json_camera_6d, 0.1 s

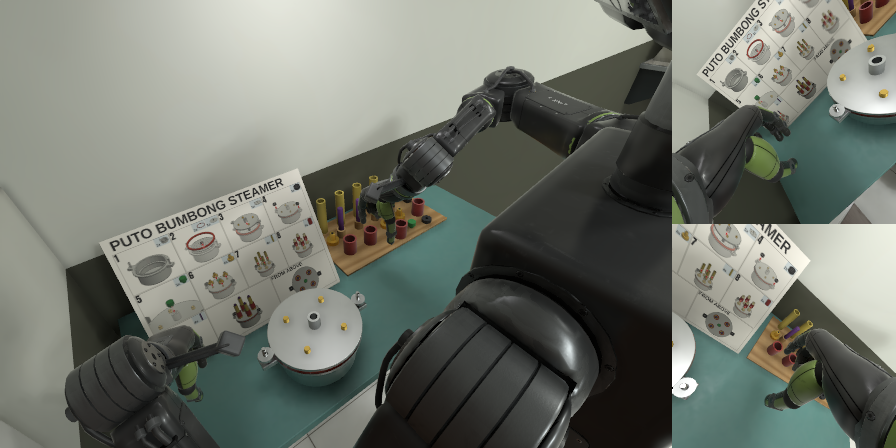R 88 8 740, 6 79 62, -59 -47 66, 50, tips 15 3 125, 15 91 126, 6 44 73, -10 40 65, -21 39 59. L -216 239 524, 6 78 62, 35 57 -75, 36, tips 15 -21 124, 24 -72 125, 7 -72 125, -10 -40 66, -21 -39 60. Base. Camera 1470, -6 -78 -62
{"right": {"position": [0.088, 0.008, 0.740], "rotation": [-0.806, 0.401, -0.435, -0.589, -0.471, 0.657], "gripper": 0.050, "thumb": [0.015, 0.003, 0.125], "index": [0.015, 0.091, 0.126], "middle": [0.006, 0.044, 0.073], "ring": [-0.010, 0.040, 0.065], "little": [-0.021, 0.039, 0.059]}, "left": {"position": [-0.216, 0.239, 0.524], "rotation": [0.936, -0.260, 0.236, 0.346, 0.565, -0.749], "gripper": 0.036, "thumb": [0.015, -0.021, 0.124], "index": [0.024, -0.072, 0.125], "middle": [0.007, -0.072, 0.125], "ring": [-0.010, -0.040, 0.066], "little": [-0.021, -0.039, 0.060]}, "base": [0.000, 0.000, 0.000]}

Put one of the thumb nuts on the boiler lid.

{"right": {"position": [0.112, -0.010, 0.763], "rotation": [-0.886, 0.325, -0.331, -0.460, -0.526, 0.715], "gripper": 0.051, "thumb": [0.015, 0.003, 0.125], "index": [0.015, 0.092, 0.126], "middle": [0.006, 0.044, 0.074], "ring": [-0.010, 0.040, 0.066], "little": [-0.021, 0.039, 0.059]}, "left": {"position": [-0.216, 0.239, 0.524], "rotation": [0.936, -0.260, 0.237, 0.346, 0.565, -0.749], "gripper": 0.036, "thumb": [0.015, -0.021, 0.124], "index": [0.024, -0.072, 0.125], "middle": [0.007, -0.072, 0.125], "ring": [-0.010, -0.041, 0.066], "little": [-0.021, -0.039, 0.060]}, "base": [0.000, 0.000, 0.000]}
